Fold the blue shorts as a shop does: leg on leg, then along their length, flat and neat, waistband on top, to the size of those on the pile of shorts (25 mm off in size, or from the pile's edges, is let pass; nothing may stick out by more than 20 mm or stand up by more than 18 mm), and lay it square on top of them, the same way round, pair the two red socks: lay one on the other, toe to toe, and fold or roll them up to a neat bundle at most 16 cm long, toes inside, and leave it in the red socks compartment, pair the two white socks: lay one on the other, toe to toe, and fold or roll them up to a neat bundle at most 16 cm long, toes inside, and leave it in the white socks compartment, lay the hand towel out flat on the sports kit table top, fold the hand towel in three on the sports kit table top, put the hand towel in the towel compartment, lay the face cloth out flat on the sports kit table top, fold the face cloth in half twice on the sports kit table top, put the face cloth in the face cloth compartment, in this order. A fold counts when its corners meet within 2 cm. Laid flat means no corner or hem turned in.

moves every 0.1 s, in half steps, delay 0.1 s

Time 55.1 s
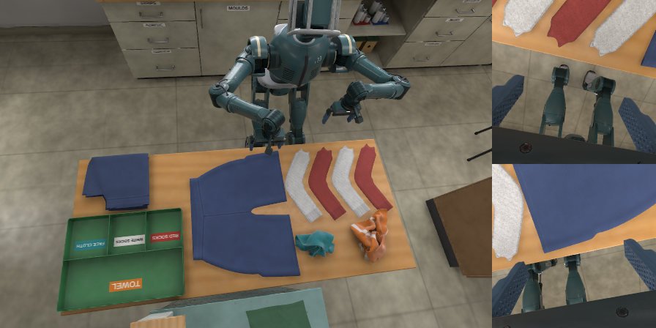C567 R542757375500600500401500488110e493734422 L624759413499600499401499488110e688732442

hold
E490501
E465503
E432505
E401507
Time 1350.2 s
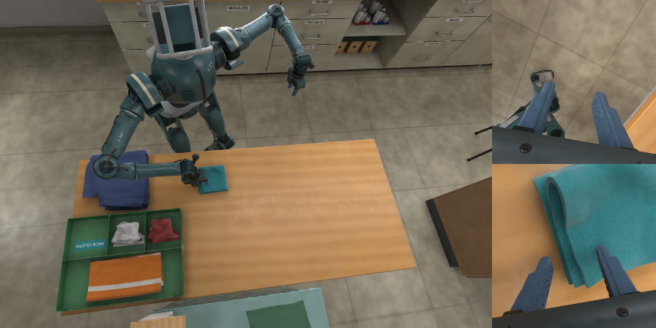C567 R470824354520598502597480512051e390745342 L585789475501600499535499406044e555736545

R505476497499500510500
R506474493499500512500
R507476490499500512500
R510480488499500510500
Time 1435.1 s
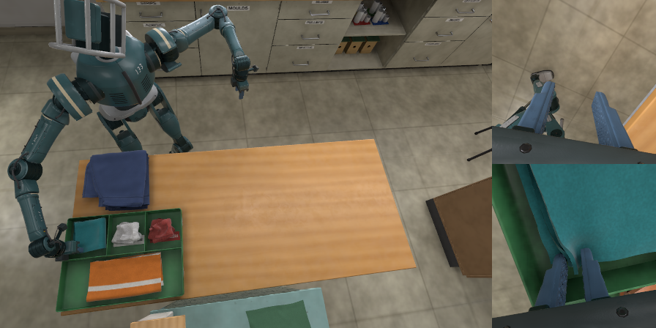C567 R342827274512599502598487518017e309759343 L515789466501600499535499406044e486736536

hold
hold
hold
R500502500500500500492
R500502500500500500492
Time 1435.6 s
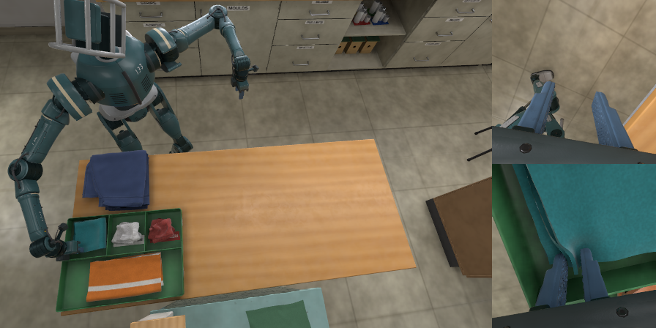C567 R342827274512599502598488518017e309759343 L515789466501600499535499406044e486736536

R500502500500500500493
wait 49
R500502500
hold
R502500498
hold
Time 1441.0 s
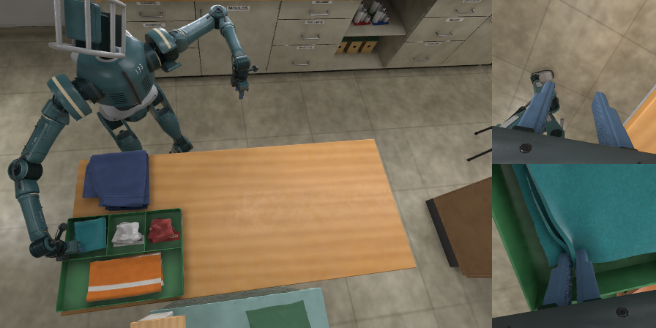C567 R343827274512599502598488518007e309759343 L515789466501600499535499406044e486736536

hold
hold
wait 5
R500500500501500496500
R500496502501500492500
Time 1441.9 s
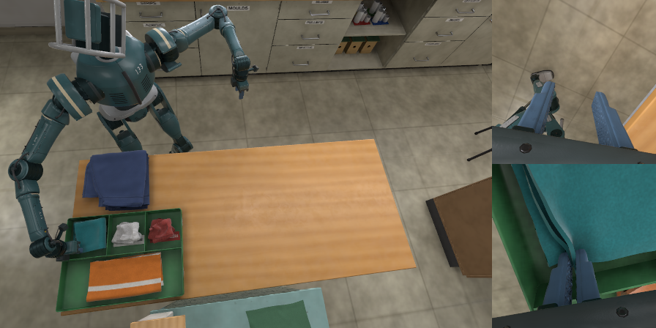C567 R343826274512599502598488518007e309759342 L515789466501600499535499406044e486736536

R498494502502502490500
R498494502502502486500
R498494500502502484500
R496494499502500486500
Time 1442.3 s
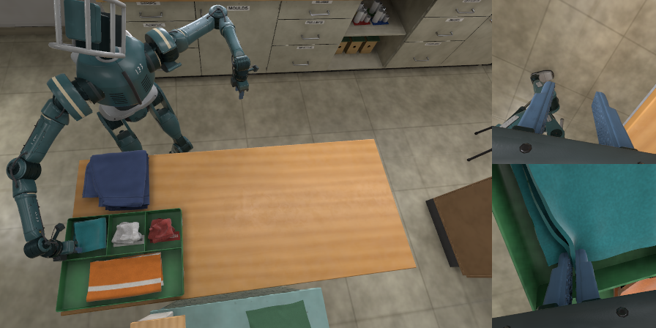C567 R343825274522598503596478517006e308759343 L515789466501600499535499406044e486736536

R498494498504500485500
R498494500504500483500
R498494500502500484500
R496494499502502486500
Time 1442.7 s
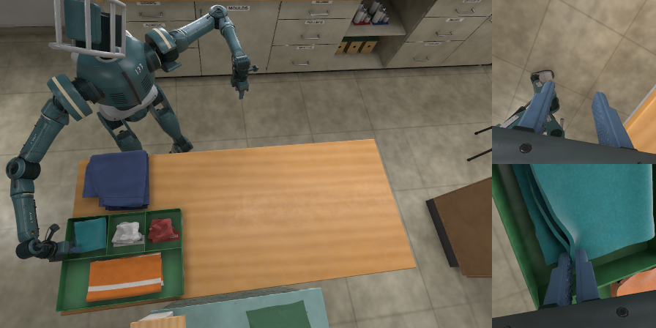C567 R342824274533594505593467516006e307759344 L515789466501600499535499406044e486736536

R498496500502502490500
R500500500503500492500
R500500500
hold
